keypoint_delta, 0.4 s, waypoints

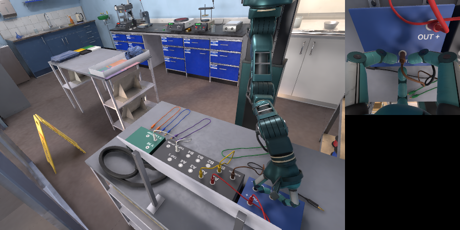R 268 599 304, -1 100 -2, -36 1 93, 24, tips 0 -20 136, 17 10 137, -18 10 137. Base. Camera 1503, -7 60 79, 99 12 0

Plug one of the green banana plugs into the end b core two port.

R500398501502500495499500504t500500500i500500500m500501500 B500500500
